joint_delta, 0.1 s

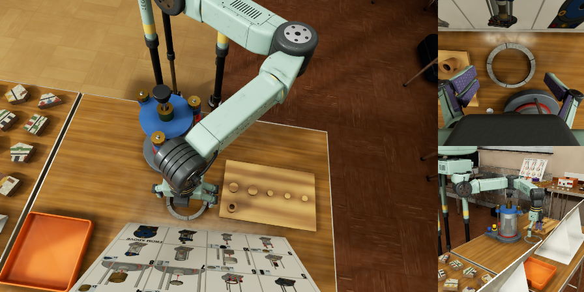R joints -60 94 90 101 86 90 139, 732 88 809, 0 0 -100, 1 -100 0, 120. Torso joints 614. Base. Camera 883 134 1457, -43 4 -90, -8 99 8

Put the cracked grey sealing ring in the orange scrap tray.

R500488515502515487498500 B500500500
